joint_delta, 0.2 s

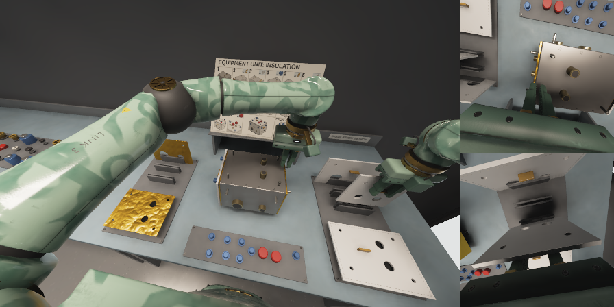R joints 72 68 -70 103 117 -110 -113, 445 -393 164, 1 0 -100, 3 -100 0, 31. L joints 100 -9 -97 63 130 -103 100, 471 -105 212, 0 0 -100, 6 100 0, 8. Torso joints 392. Base. Camera 129 10 574, 69 13 -71, 18 -98 0

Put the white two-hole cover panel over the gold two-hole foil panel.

R517477506509529461454490 L529573529556539439417501 B500501501
